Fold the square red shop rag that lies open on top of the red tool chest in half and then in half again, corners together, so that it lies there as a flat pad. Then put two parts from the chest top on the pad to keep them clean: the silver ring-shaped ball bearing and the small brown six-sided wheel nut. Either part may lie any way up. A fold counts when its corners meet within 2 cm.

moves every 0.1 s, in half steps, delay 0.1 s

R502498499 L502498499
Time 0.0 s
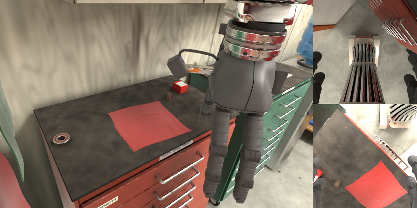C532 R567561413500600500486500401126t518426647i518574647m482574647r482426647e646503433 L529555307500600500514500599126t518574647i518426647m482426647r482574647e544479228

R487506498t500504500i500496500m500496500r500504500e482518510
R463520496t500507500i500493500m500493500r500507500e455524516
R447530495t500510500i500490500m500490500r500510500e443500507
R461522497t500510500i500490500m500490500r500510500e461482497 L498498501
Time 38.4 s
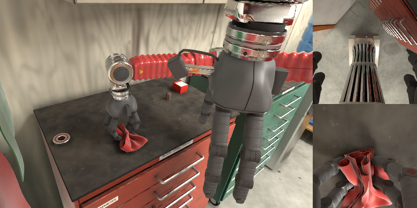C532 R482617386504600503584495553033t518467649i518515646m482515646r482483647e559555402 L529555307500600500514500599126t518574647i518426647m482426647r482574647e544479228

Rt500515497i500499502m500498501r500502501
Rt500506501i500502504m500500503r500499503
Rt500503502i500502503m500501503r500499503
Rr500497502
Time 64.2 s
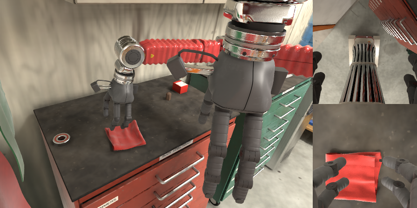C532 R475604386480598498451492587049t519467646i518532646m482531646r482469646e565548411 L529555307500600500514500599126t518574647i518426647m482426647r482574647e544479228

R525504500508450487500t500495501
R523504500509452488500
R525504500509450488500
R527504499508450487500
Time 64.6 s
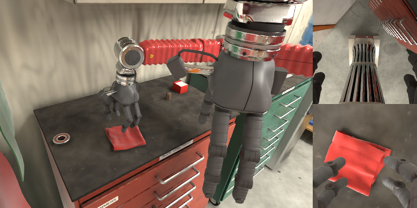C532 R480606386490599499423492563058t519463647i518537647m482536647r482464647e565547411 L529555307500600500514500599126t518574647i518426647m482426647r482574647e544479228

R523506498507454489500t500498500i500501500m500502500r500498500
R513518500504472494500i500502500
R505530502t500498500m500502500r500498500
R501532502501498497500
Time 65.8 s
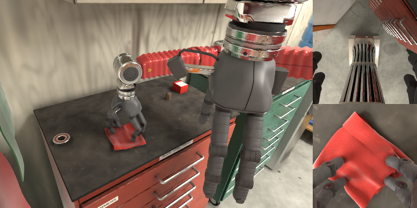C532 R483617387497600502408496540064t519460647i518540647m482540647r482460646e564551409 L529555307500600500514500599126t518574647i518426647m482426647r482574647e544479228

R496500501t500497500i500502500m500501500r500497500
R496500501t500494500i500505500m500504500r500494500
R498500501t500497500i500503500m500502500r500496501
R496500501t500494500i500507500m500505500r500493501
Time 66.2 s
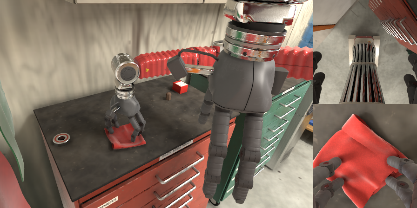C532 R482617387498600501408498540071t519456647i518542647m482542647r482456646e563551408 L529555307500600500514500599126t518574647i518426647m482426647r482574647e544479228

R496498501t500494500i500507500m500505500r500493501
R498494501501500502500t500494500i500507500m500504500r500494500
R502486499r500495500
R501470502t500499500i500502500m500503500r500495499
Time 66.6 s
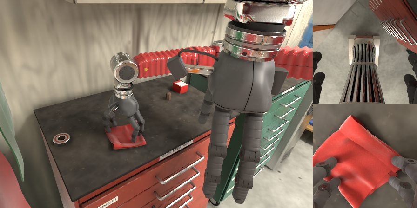C532 R481617387498600502408497540084t519450647i518549647m482547647r482450647e562551407 L529555307500600500514500599126t518574647i518426647m482426647r482574647e544479228

R499456503499502503500t500504500i500498500m500499500r500499500
R496448501499506503500t500506500i500495500m500497500r500504500
R492452503497514503500m500497500
R485464505494530506500
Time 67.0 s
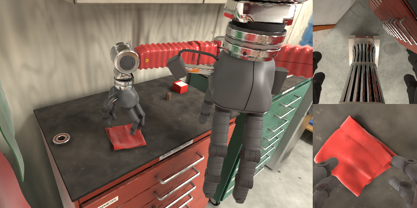C532 R481608388496600501410496543079t519453647i518548647m482546647r482450647e562547408 L529555307500600500514500599126t518574647i518426647m482426647r482574647e544479228

R482482509493546511500r500504500
R478490510492554513500t500507500i500486499m500486499r500514499
R475494509490556514500t500497500i500499500m500499500r500501500
R475494509490554514500t500499500r500499500
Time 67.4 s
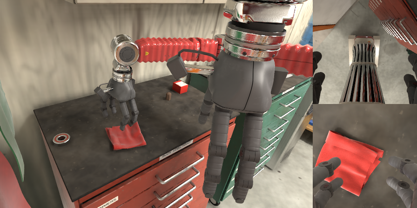C532 R476605390488599498430493571067t519458647i518540646m482540647r482458646e563546409 L529555307500600500514500599126t518574647i518426647m482426647r482574647e544479228

R475494509492554513500r500495500
R476492511492556513500
R476494511492556513500m500502500
R475494509491556516500
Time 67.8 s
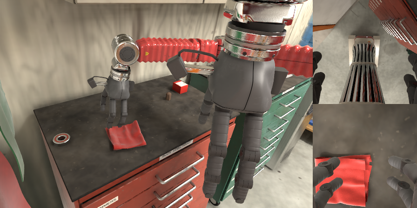C532 R470604392478598498465494593074t519455647i518544647m482544647r482455647e563547409 L529555307500600500514500599126t518574647i518426647m482426647r482574647e544479228

R475494509491554516500
R475492509492554513500
R477492506492552513500
R486494503494534508500
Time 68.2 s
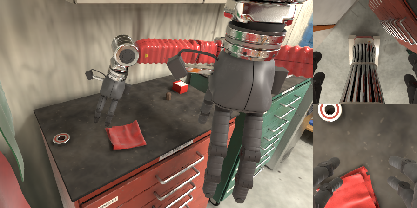C532 R464603394469595503504498600074t519455647i518544647m482545647r482455647e563548409 L529555307500600500514500599126t518574647i518426647m482426647r482574647e544479228

hold
hold
hold
R510500499497520497500t500503500i500497500m500497500r500504500
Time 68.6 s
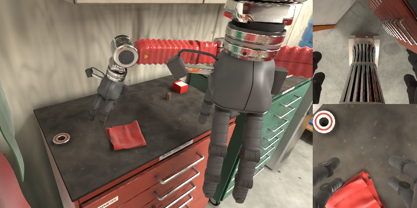C532 R462603394467594505515500599074t519455647i518544647m482545647r482455647e563548408 L529555307500600500514500599126t518574647i518426647m482426647r482574647e544479228

R521502499494540494500t500507500i500493500m500493500r500507500
R527502497493550492500t500510500i500490500m500490500r500510500
R527502499493552492500t500504500i500494500m500495500r500506500
R525502498490550491500t500513498i500481497m500481497r500520497
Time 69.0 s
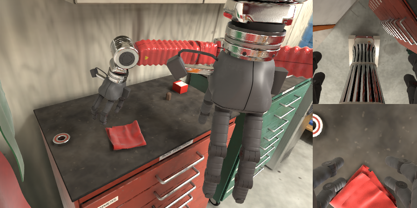C532 R466604394473596509542503591059t519462647i518538647m482538647r482462647e563549408 L529555307500600500514500599126t518574647i518426647m482426647r482574647e544479228

R525502498490550491500t500502500i500499500m500498500r500501500
R525502498490550491500t500504499i500494499m500494499r500505499
R525502500493550492500t500497501i500506501m500505501r500494501
R525502500492550490500
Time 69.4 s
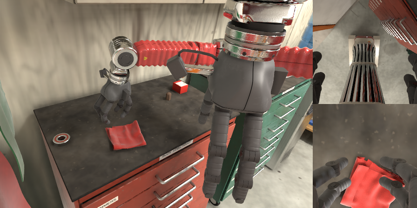C532 R472605394483598511572505569047t519468646i518530646m482531646r482469646e562549407 L529555307500600500514500599126t518574647i518426647m482426647r482574647e544479228

R525500498490550491500
R525500498491550493500m500502500
R525502500491550493500
R525502500490550491500
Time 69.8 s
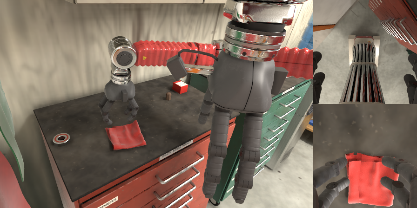C532 R477606393493599509592504538052t519466647i518534646m482534647r482466646e562550406 L529555307500600500514500599126t518574647i518426647m482426647r482574647e544479228

R523504500492546490500t500499500i500502500m500502500r500498500
R512518498497528491500t500498500
R504532499499510492500
R499534498
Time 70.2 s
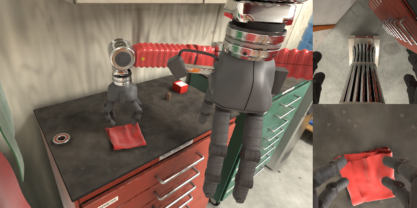C532 R480609393501600505599498512054t519465647i518535646m482535647r482465646e561551406 L529555307500600500514500599126t518574647i518426647m482426647r482574647e544479228

R500528500501500497500
R502520499
R502516499501500502500
R503514501498500507500
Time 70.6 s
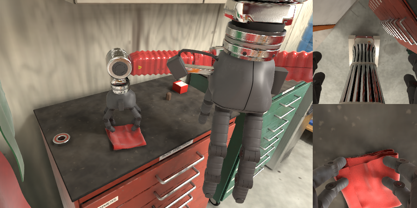C532 R480615393503600506599496512055t519464647i518535646m482535647r482465646e560553403 L529555307500600500514500599126t518574647i518426647m482426647r482574647e544479228

R503510501499500509500t500498500i500502500m500502500r500498500
Ri500503500m500503500r500497500
R498502501i500502500m500502500r500497501
R496502499t500497500i500505500m500505500r500494501
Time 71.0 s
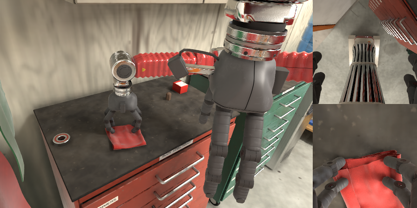C532 R480617393499600505599501512058t519463647i518537646m482536646r482464646e562555405 L529555307500600500514500599126t518574647i518426647m482426647r482574647e544479228

R496502499t500499500i500503500m500503500r500495501
R496502499t500496500i500506501m500507501r500491501
R496500499t500496500i500507501m500507501r500489501
R497494499501500502500m500508501r500488501
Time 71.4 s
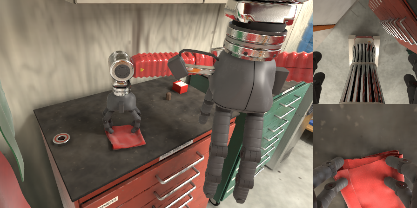C532 R479617393499600505599501512065t519460647i518541647m482540647r482462646e561555404 L529555307500600500514500599126t518574647i518426647m482426647r482574647e544479228

R500486500t500499500i500504500m500505500
R500470500t500497500i500505499m500507499r500491499
R499456498i500501499m500502499r500498499
R499448498499500498500t500498500i500499500m500499500r500502500
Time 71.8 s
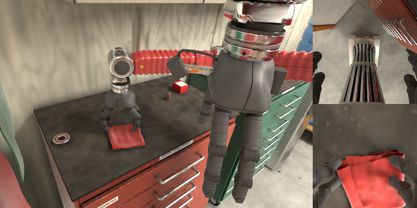C532 R478613393498600505599501512074t519457647i518546647m482547647r482451647e561554404 L529555307500600500514500599126t518574647i518426647m482426647r482574647e544479228

R500448500i500498500r500505500
R500464500
hold
hold
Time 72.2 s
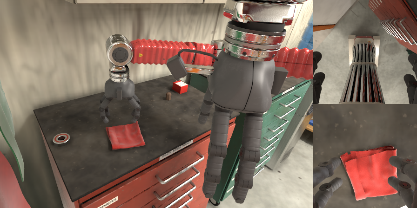C532 R478605393499600505599501512074t519455647i518545647m482545647r482454647e560549404 L529555307500600500514500599126t518574647i518426647m482426647r482574647e544479228

hold
R511502483495480498500t500503500i500496500m500497500r500503500
R519508470490464497500t500504500i500495500m500495500r500505500
R517514477493472498500t500504500i500495500r500505500
R507518491
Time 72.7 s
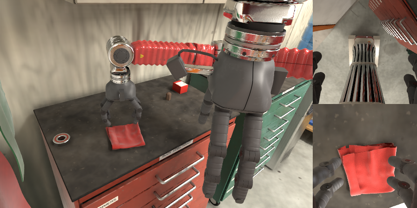C532 R480606390500600501597500525069t519458647i518543647m482543647r482457647e561550405 L529555307500600500514500599126t518574647i518426647m482426647r482574647e544479228

R500522500499498498500t500508499i500488499m500488499r500512499
R497524499t500501500i500499500m500499500r500501500
R499524498501500497500t500499500i500502500
R502522499501500497500
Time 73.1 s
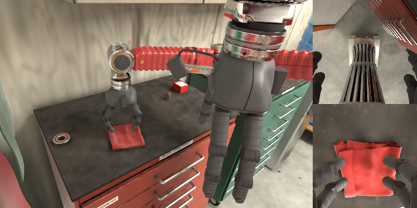C532 R480611389501600500595499530055t519464646i518535646m482535646r482465646e560553404 L529555307500600500514500599126t518574647i518426647m482426647r482574647e544479228

R502520499i500503500r500497500
R502516499499500503500
R503512501499500504500
R503508501498500507500t500498500i500502500m500502500r500498500
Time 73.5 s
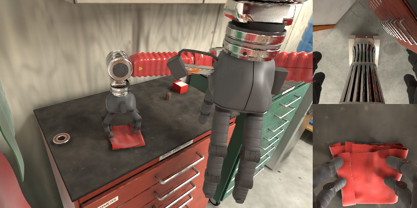C532 R480616388502600500595498530064t519460647i518540646m482539647r482460647e560555403 L529555307500600500514500599126t518574647i518426647m482426647r482574647e544479228

R499504498r500497500
Rm500502500r500498500
R497502499t500497500i500504500m500505500r500495500
R497502497t500498500i500503500m500503500r500498500
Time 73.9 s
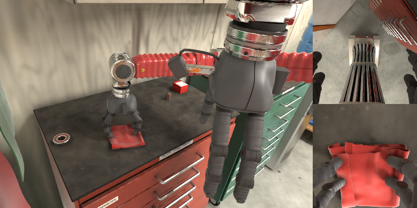C532 R480617389499600500595501530067t519459647i518541646m482541647r482459646e561555404 L529555307500600500514500599126t518574647i518426647m482426647r482574647e544479228

R497502497t500495500i500506500m500506500r500496500
R497502499t500498500i500503501m500504500r500499500
R497502499t500496500i500506501m500507500r500496500
R497500499t500497500i500506501m500507500
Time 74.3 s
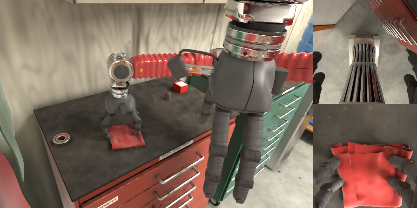C532 R479617388499600500595501530075t519455647i518545646m482545646r482455647e560555403 L529555307500600500514500599126t518574647i518426647m482426647r482574647e544479228

R499494498
R502486499i500504500m500504500r500498500
R500470500t500498500i500504499r500497500
R497456499t500498500i500501499m500499500
